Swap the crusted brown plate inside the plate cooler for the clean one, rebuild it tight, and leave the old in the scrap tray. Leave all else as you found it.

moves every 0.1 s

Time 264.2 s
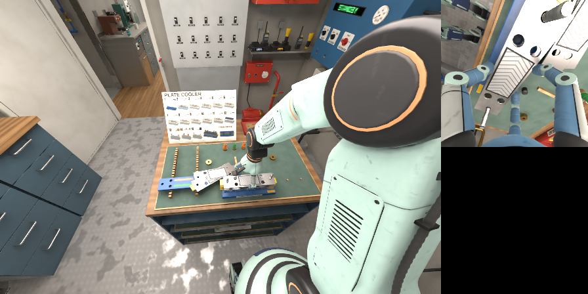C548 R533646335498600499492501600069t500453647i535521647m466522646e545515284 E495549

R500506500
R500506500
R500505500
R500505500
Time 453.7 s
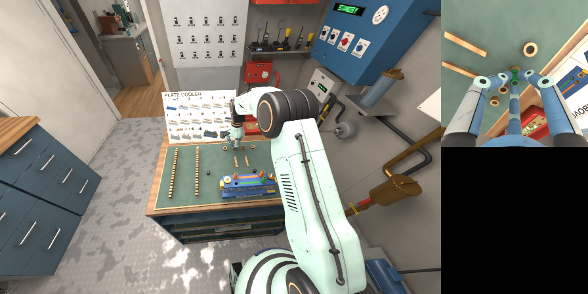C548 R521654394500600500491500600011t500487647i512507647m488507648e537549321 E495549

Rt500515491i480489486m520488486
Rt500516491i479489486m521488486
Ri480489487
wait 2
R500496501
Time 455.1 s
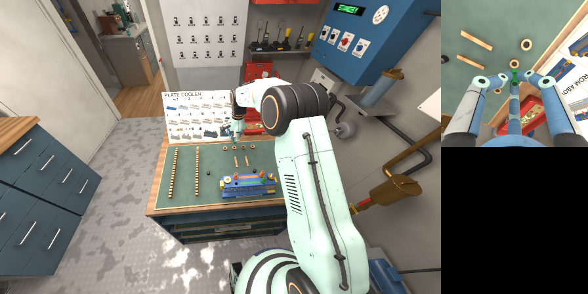C548 R522642394500600500491500600009t500488646i511506646m489506647e538543317 E495549

R500459498
R499464491499501500500
R499472482499502500500
R499481470500504500500
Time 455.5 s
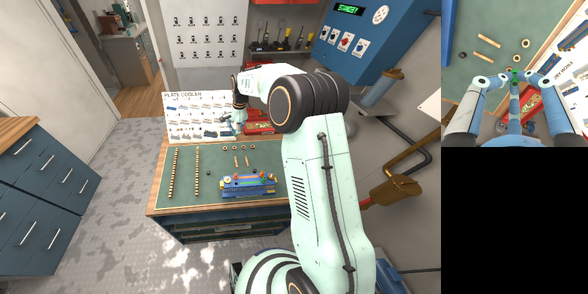C548 R521625390499600500493500600009t500488646i511506646m489506647e539535310 E495549

R498489458500506500500
R498495450499506500500
R498498448499506500500
R498499447499507500500
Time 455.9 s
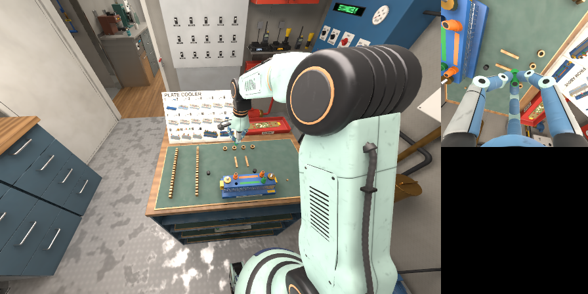C548 R520622369499600500502500600009t500488646i511506646m489506647e540521295 E495549

R498500447499507500500
R497500447499507500500
R498499447499507500500
R498499446499507500500
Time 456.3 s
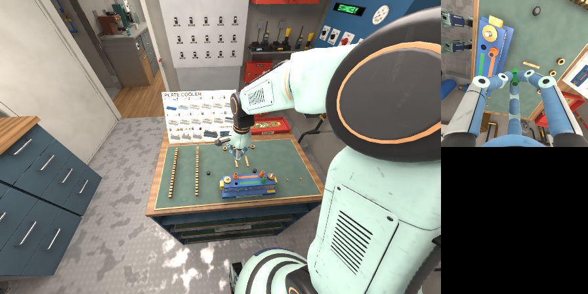C548 R519622346500600500512500599009t500488646i511506646m489506647e543512278 E495549

R498501448499506500500
R498509460499505500500
R498518473499504500500
R499522487t500514492m521489486
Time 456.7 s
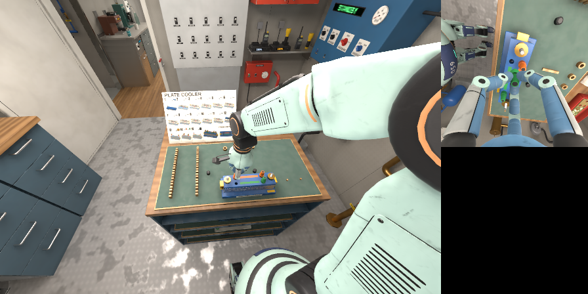C548 R519626328500600500520500598009t500488646i511506646m489506647e545508267 E495549

R499521496
R500518500
R500513500
R500507499
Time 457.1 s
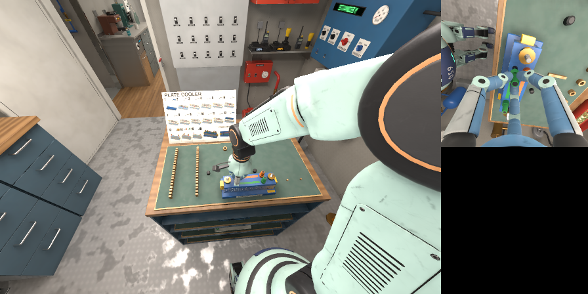C548 R519633327500600499521501598009t500488646i511506646m489506647e543510272 E495549

hold
R500500500
hold
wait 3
R500501501
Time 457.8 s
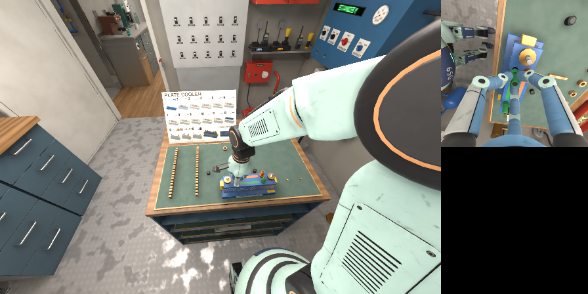C548 R519634327500600499521501598009t500488646i511506646m489506647e543510272 E495549

hold
R500503501
R500504500
R500505500
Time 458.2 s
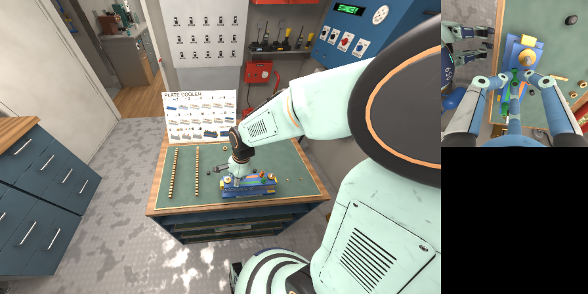C548 R519636327500600499521501598009t500488646i511506646m489506647e542510273 E495549

R500505500
hold
hold
hold
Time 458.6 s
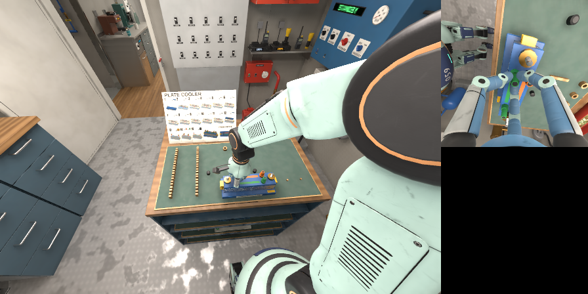C548 R519637327500600499521501598009t500488646i511506646m489506647e542511274 E495549

R500502500
R500504500
R500505500i481491488m520491487
R500505500
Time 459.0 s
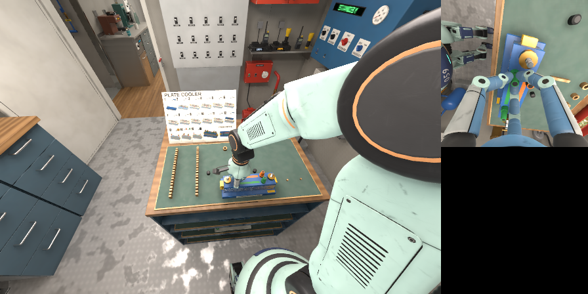C548 R519639327500600499521501598007t500489645i511505646m490506646e542511275 E495549

R500505500
R500505500
R500505500
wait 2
R500503500
R500500501
